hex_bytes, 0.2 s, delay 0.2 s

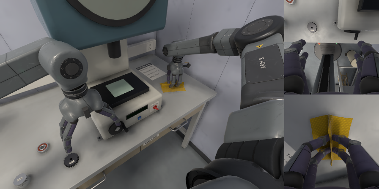R 210 597 761, 0 100 0, 20 0 -98, 0, tips 22 -10 177, 22 8 177, -22 9 177, -22 -10 177. L -173 424 281, 0 100 0, 82 0 58, 151, tips 22 88 176, 22 -88 176, -22 -88 176, -22 88 176. Camera 1416, 0 67 74, 100 0 0

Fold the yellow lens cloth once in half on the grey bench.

7FD8106AB75A7F57FEFF7800800800800800800800800800800800800800800800800800800000800800800800800800800800800800800800
